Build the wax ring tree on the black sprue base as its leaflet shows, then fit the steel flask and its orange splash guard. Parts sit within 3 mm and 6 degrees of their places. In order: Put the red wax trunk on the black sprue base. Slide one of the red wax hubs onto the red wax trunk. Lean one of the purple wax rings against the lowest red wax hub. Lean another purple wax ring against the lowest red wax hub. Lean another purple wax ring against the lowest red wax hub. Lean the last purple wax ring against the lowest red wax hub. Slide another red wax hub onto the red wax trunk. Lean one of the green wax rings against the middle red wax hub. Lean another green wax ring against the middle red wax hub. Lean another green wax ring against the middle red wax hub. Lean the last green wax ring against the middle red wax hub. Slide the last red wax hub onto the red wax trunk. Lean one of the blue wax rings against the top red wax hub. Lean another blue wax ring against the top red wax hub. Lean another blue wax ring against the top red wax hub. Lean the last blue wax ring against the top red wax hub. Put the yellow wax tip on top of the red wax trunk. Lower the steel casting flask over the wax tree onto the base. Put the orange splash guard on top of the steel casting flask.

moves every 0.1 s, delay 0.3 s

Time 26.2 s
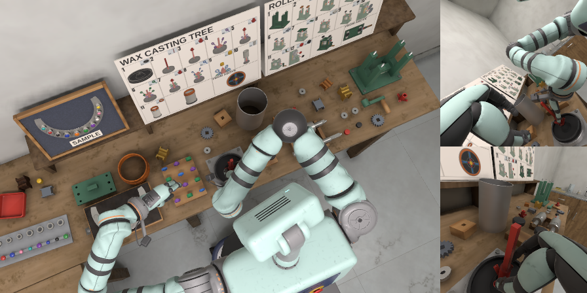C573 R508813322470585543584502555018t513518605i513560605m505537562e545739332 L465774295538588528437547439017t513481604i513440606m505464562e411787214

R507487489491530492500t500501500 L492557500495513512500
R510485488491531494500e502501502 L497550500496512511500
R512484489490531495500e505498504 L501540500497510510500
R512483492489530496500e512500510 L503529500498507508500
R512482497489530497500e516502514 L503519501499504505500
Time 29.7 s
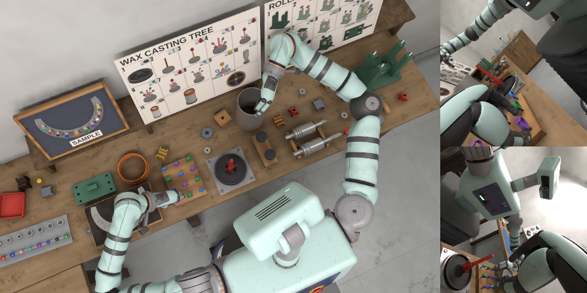C573 R526774359462587468481459411017t513519605i513560605m506537562e602756353 L461822296519598508411521459018t513482604i513440606m505464562e415804218

hold
Lt500496500i500504500
Lt500495500i500506500
Lt500495500i500506500
Lt500496500i500506500
Lt500496500i500506500
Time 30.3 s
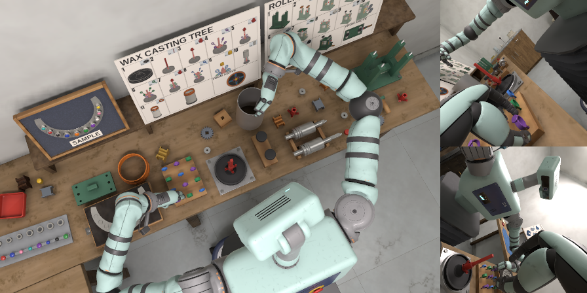C573 R526774359462587468481459411017t513519605i513560605m506537562e602756353 L461823296519598508411521459013t513479604i513443606m505464562e416804217

Lt500501500i500502499
Lt500498499i500504498m500500499
Lm500500498
L501495499500500501500t500495499
L502485499500500502500t500496500i500503500m500500498
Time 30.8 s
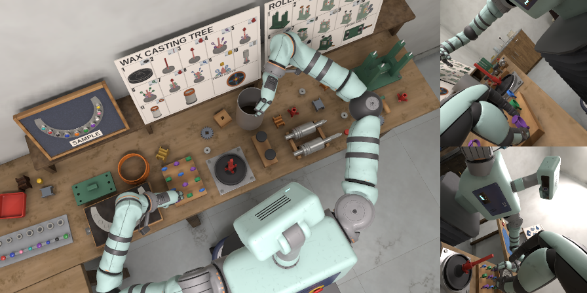C573 R526774359462587468481459411017t513519605i513560605m506537562e602756353 L461823296519598508411521459010t513478605i513447605m505463562e416804217

L507474500499500505500
L524466502497499510500e487469530
L541464503496498515500e487463549
L554467506496498515500e493463570
L561473511496498514500e506468589
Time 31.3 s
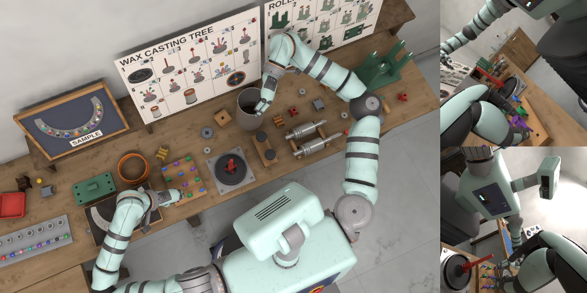C573 R526774359462587468481459411017t513519605i513560605m506537562e602755352 L465813297510599506410512458009t513477605i513447606m505463560e411795224

L563479517496498513500e522470599
L563484523496498512500e539469598
L562492530496498512500e552472589
L558499536496498513500e560476574
L551507540497499513500e563484558
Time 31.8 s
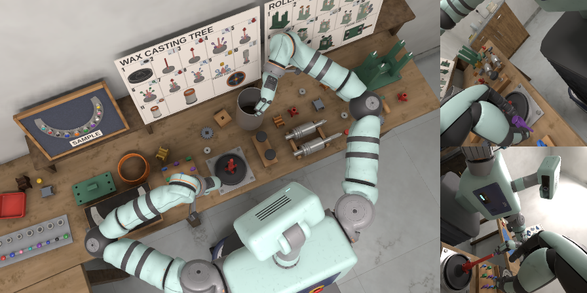C573 R526774359462587468481459411017t513519605i513560605m506537562e602755353 L496801305482598497412483455009t513477605i513447606m505463560e418775271

L542514540497499514500e561491544
L528520535496498515500
L514522526496498514500
L501520512498499509500
L493514500500500505500
